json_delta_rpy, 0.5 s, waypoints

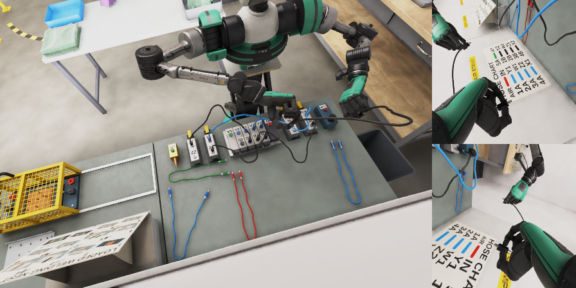R 545 -72 415, 92 14 -36, -15 99 -1, 3, tips 17 33 107, 19 57 107, 7 46 62, -10 43 56, -22 42 51. L 545 203 345, 88 25 -39, -27 96 2, 2, tips 18 -34 106, 18 -57 108, 6 -45 63, -10 -43 56, -22 -42 51. Base. Camera 829 -337 992, -46 3 -89, 25 96 -9

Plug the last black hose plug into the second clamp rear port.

{"right": {"position": {"x": 0.1, "y": 0.1, "z": 0.3}, "rotation": {"roll": 1.5, "pitch": -3.9, "yaw": 1.2}, "grip": 0.00, "thumb": {"thumb_x": 0.8, "thumb_y": 6.4, "thumb_z": -2.8}, "index": {"index_x": 0.9, "index_y": -7.3, "index_z": -4.4}, "middle": {"middle_x": 0.0, "middle_y": -0.5, "middle_z": 0.4}, "ring": {"ring_x": -0.1, "ring_y": -0.5, "ring_z": 0.1}, "little": {"little_x": 0.3, "little_y": 0.1, "little_z": 0.1}}, "left": {"position": {"x": -2.0, "y": -3.1, "z": 5.8}, "rotation": {"roll": 0.1, "pitch": -3.3, "yaw": -3.7}, "grip": 0.00, "thumb": {"thumb_x": 1.2, "thumb_y": -16.4, "thumb_z": -9.7}, "index": {"index_x": 4.0, "index_y": 16.8, "index_z": -11.0}, "middle": {"middle_x": 0.0, "middle_y": -0.1, "middle_z": 0.0}, "ring": {"ring_x": -0.2, "ring_y": -0.2, "ring_z": -0.2}, "little": {"little_x": 0.4, "little_y": 0.0, "little_z": -0.1}}}
